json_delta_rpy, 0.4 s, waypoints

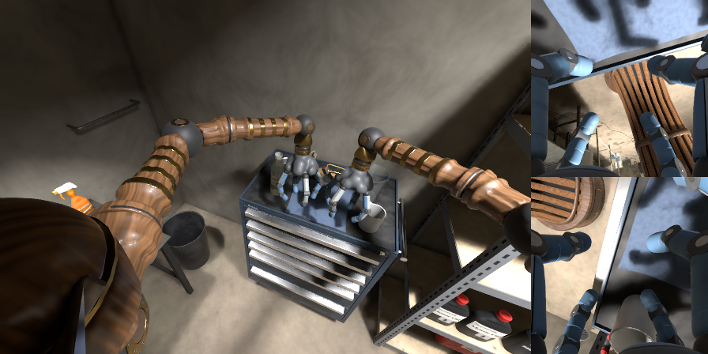R 728 -5 1065, -28 7 -96, 83 -48 -28, 96, tips 0 -58 179, 57 0 179, 0 57 179, -57 0 179. L 724 165 1071, -28 -12 -95, 52 -86 -4, 94, tips 0 58 179, 56 0 179, 0 -56 179, -56 0 179. Camera 117 37 1698, 69 32 -66, 42 -91 0

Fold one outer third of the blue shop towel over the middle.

{"right": {"position": {"x": 7.0, "y": 5.1, "z": -22.8}, "rotation": {"roll": 0.6, "pitch": 2.4, "yaw": -13.5}, "grip": 0.42, "thumb": {"thumb_x": 0.0, "thumb_y": 6.9, "thumb_z": -1.0}, "index": {"index_x": -6.9, "index_y": 0.0, "index_z": -1.0}, "middle": {"middle_x": 0.0, "middle_y": -6.0, "middle_z": -1.0}, "ring": {"ring_x": 7.0, "ring_y": 0.0, "ring_z": -1.0}}, "left": {"position": {"x": 7.3, "y": -7.3, "z": -27.1}, "rotation": {"roll": -1.5, "pitch": 2.5, "yaw": 3.8}, "grip": 0.41, "thumb": {"thumb_x": 0.0, "thumb_y": -8.1, "thumb_z": 0.0}, "index": {"index_x": -6.6, "index_y": 0.0, "index_z": 0.0}, "middle": {"middle_x": 0.0, "middle_y": 6.2, "middle_z": 0.0}, "ring": {"ring_x": 6.2, "ring_y": 0.0, "ring_z": 0.0}}}
